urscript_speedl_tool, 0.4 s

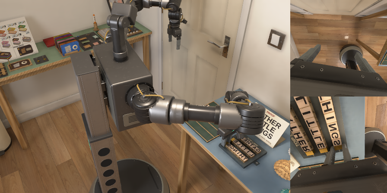R 369 1045 895, 0 100 0, -85 0 -53, 23. L 159 845 1588, 0 100 0, 36 0 -93, 110. Base. Camera 1070, -3 63 78, 100 4 0

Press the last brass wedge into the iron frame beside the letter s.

speedl(in_tool([-0.001, -0.001, -0.001, 0.00, 0.00, 0.00]), a=5) # right
rq_move(163) # right
speedl(in_tool([0.000, 0.000, 0.000, 0.00, 0.00, 0.00]), a=5) # left
rq_move(0) # left
set_base([0.000, 0.000, 0.000])
